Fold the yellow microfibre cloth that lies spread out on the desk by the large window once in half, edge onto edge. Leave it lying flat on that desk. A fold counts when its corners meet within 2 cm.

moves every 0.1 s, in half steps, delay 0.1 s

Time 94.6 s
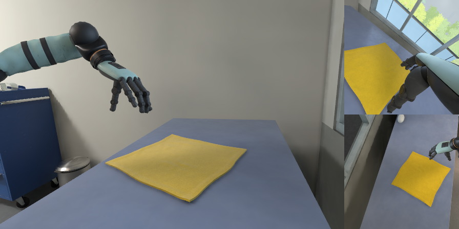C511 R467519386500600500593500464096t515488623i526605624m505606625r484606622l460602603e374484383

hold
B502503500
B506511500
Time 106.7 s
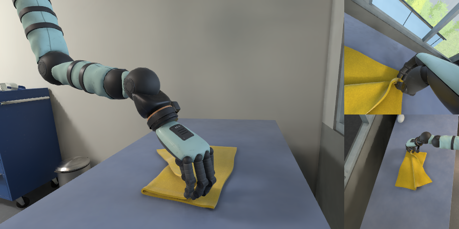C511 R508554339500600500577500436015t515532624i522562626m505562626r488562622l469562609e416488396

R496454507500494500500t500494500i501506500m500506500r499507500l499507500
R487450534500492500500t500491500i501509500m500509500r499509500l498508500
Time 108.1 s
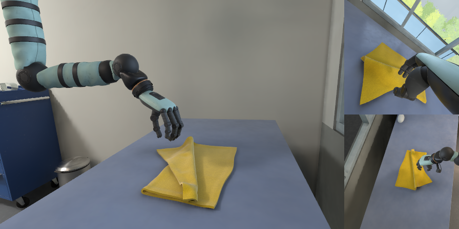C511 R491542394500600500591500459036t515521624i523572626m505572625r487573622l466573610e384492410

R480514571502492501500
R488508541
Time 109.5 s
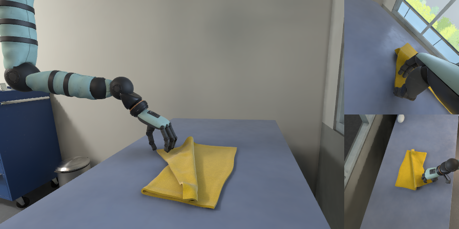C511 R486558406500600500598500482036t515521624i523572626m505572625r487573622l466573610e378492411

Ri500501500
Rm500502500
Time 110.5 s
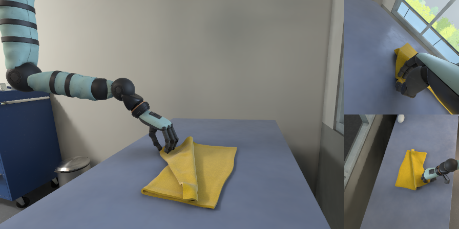C511 R488559406501600500598499482014t516537621i522564624m505567624r488565622l468566610e379492411

R503502499r500497500
R504502500t500503500i500497500m500498500r500497500l501497500
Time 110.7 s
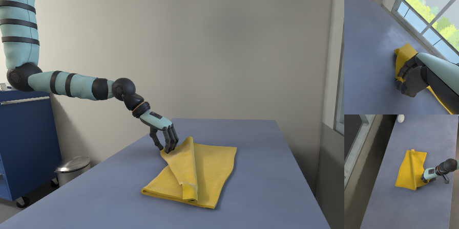C511 R488559406500600500598499482010t516539621i522562623m505565624r488564622l468564610e380492411

R505502498i500497500m500498500
R507502499t500503499m500498500r500498500l500498500
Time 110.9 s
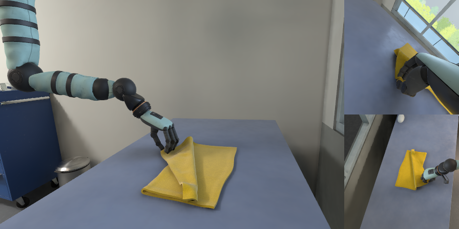C511 R489559406500600500598500482007t516540621i522560623m505563623r488562622l469563610e380492411

R507500499t500503499i500498500m500498501r500498500l500498500
R505500498t500503499i500498500m500499501r500498500l500498500
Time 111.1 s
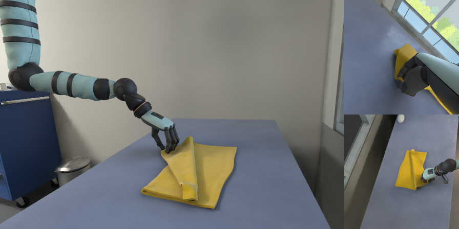C511 R490559406500600500598500482005t516540621i522559623m505562623r488561622l469562610e381492411

R505502498t500503500r500498500l500498500
R505502498t501504499i500498500m500499500r500498500l500498500
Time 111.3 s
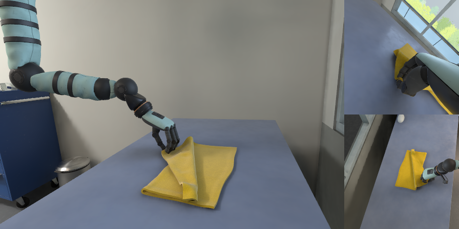C511 R490559406500600500598500482004t516540621i521558623m505561624r488559622l469561610e381492411

R504498500t501505499i500497500r500498500
R502492501m500499500l500498500
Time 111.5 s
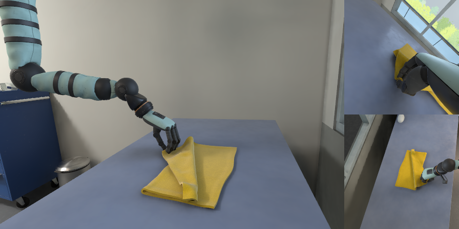C511 R491559406500600500598500482004t516541622i521558624m505560624r488558622l469559610e382492411

R504476500500496500500m500498500r500498500
R510458498500492500500t501506498i500496499l500498500
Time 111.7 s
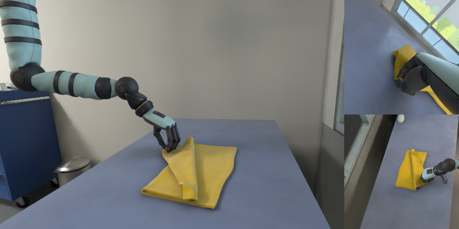C511 R491556406500600500599500483003t516541622i521558624m505560624r488557622l470558610e382492411

R522444496500488500500m500498500r500498500
R538436495500486500500i500495499m500498500
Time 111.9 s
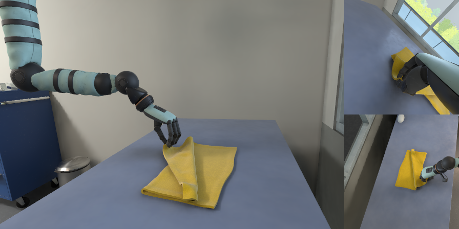C511 R493550405500600500599500487002t516541622i521558624m505559624r488556622l470557610e383492411

R555436494500484500500l500499500
R566446493500484500500t500507498r500499500
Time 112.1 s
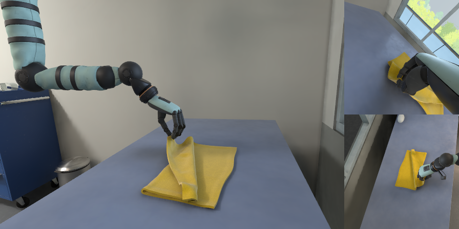C511 R499543405501600500600499493002t516541622i521557625m505558624r488555622l470557610e389492411

R573460492500484500500m500498499l500499500
R578470492502484501500i500495498l500499500
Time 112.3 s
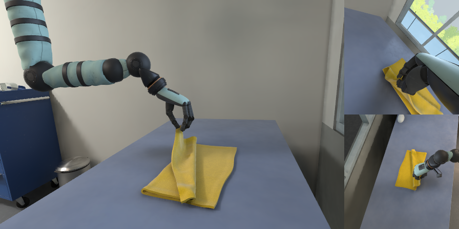C511 R507538404501600499600499500001t516542622i521557625m505558624r489555622l470556610e398492410

R576484492502486501500t501507498m500497499r500499500l500499500
R567494491500488500500i500494498l500499500
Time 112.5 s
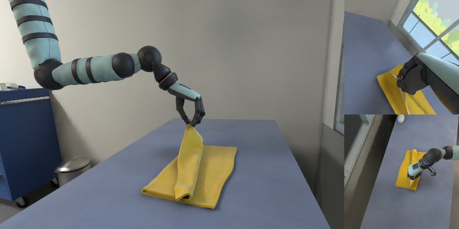C511 R516536403500600500600500505001t516542622i521558625m505558624r489555622l470556610e407491407

R539500498500492500500
hold
